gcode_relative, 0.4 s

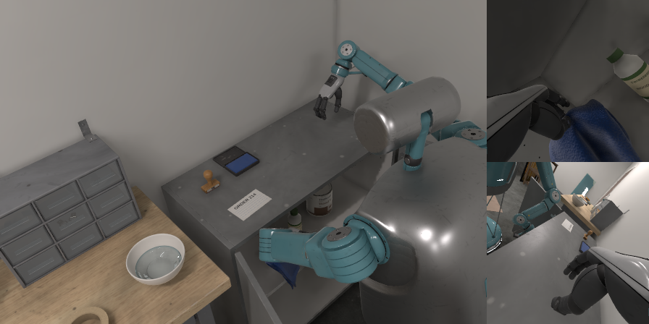R 656 -290 905, 0 0 -100, 9 100 0, 48, tips 15 15 124, 21 78 126, 4 79 125. L 532 77 571, 44 27 -86, -81 -29 -51, 11, tips 11 -55 115, 21 -97 127, 4 -64 133. Camera -230 709 1735, 66 -44 -61, -63 -77 -12

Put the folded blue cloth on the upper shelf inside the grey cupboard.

T1 G91 G1 X0.0 Y0.0 Z0.0 A0.0 B0.0 C0.0 S48.6
T2 G91 G1 X55.1 Y8.5 Z-26.5 A-2.3 B-0.8 C-1.3 S0.0
T2 M100 (index) -0.1 1.2 -0.2
